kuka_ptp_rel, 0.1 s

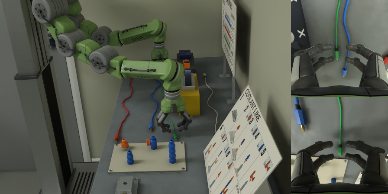R joints 28 32 27 36 141 117 105, 577 -462 875, 0 0 -100, 99 13 0, 28, tips 18 -22 131, 18 22 131, -18 22 131, -18 -22 131. L joints -10 -7 58 54 48 -132 62, 513 123 877, 0 0 -100, -100 -6 0, 28, tips 18 22 131, 18 -22 131, -18 -22 131, -18 22 131. Torso joints 745. Base. Camera 593 -1754 1649, -8 90 -43, 100 6 -8

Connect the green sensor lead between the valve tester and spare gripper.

R: PTP_REL {A1 -0.25, A2 0.68, A3 -1.79, A4 -0.04, A5 0.85, A6 -2.14, A7 1.90}
R: GRIP(27.5)
L: PTP_REL {A1 0.55, A2 0.89, A3 -1.67, A4 -0.21, A5 -0.91, A6 1.99, A7 -0.77}
L: GRIP(27.7)
